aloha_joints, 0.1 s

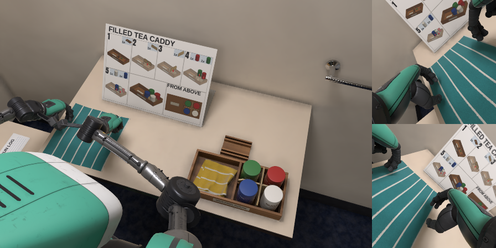R joints 61 -7 -72 76 16 -85 66, 499 176 55, 0 -1 -100, 99 11 0, 34, tips 15 22 124, 24 71 126, 6 71 125, -10 40 66, -21 39 59. L joints 66 80 -78 104 65 -38 25, 509 367 37, 0 0 -100, -99 16 0, 34, tips 15 -22 124, 24 -71 125, 6 -71 126, -10 -40 66, -21 -39 60. Torso joints 249. Base. Camera -45 -283 1072, 54 17 -82, 30 -95 0
[1.152, 1.403, -1.370, 1.824, 1.129, -0.669, 0.440, 0.36, 0.015, -0.022, 0.124, 0.024, -0.071, 0.125, 0.006, -0.071, 0.126, -0.010, -0.040, 0.066, -0.021, -0.039, 0.060, 1.073, -0.128, -1.251, 1.328, 0.272, -1.491, 1.145, 0.36, 0.015, 0.022, 0.124, 0.024, 0.071, 0.126, 0.006, 0.071, 0.125, -0.010, 0.040, 0.066, -0.021, 0.039, 0.059, 0.249, 0.000, 0.000, 0.000]

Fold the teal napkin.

[1.150, 1.403, -1.371, 1.824, 1.125, -0.665, 0.443, 0.36, 0.015, -0.022, 0.124, 0.024, -0.071, 0.125, 0.006, -0.071, 0.126, -0.010, -0.040, 0.066, -0.021, -0.039, 0.060, 1.094, -0.133, -1.318, 1.279, 0.304, -1.432, 1.198, 0.36, 0.015, 0.023, 0.124, 0.024, 0.071, 0.126, 0.006, 0.071, 0.125, -0.010, 0.040, 0.065, -0.021, 0.039, 0.059, 0.249, 0.000, 0.000, 0.000]
